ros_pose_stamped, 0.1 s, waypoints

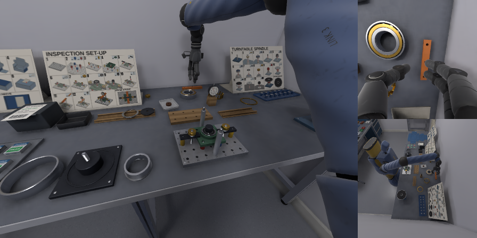R 966 -151 86, 4 0 -100, 99 12 4, 34, tips 0 -29 176, 15 27 178, -15 27 178. Base. Head -3 34. Camera 145 -7 316, 82 -4 -56, -5 -100 0
pose: {position: {x: 0.9658, y: -0.1511, z: 0.0864}, orientation: {x: 0.664, y: 0.747, z: 0.014, w: 0.017}}
gripper: {position: 0.0335}
thumb: {thumb_x: 0.0000, thumb_y: -0.0288, thumb_z: 0.1765}
index: {index_x: 0.0152, index_y: 0.0273, index_z: 0.1783}
middle: {middle_x: -0.0152, middle_y: 0.0273, middle_z: 0.1782}
base: {forward: 0.0000, left: 0.0000, turn_left: 0.000}
head: {pan: -0.053, tilt: 0.594}

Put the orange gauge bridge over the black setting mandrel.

pose: {position: {x: 0.9728, y: -0.1505, z: 0.0733}, orientation: {x: 0.646, y: 0.763, z: 0.016, w: 0.020}}
gripper: {position: 0.0337}
thumb: {thumb_x: 0.0000, thumb_y: -0.0280, thumb_z: 0.1764}
index: {index_x: 0.0152, index_y: 0.0265, index_z: 0.1782}
middle: {middle_x: -0.0152, middle_y: 0.0265, middle_z: 0.1781}
base: {forward: 0.0000, left: 0.0001, turn_left: 0.000}
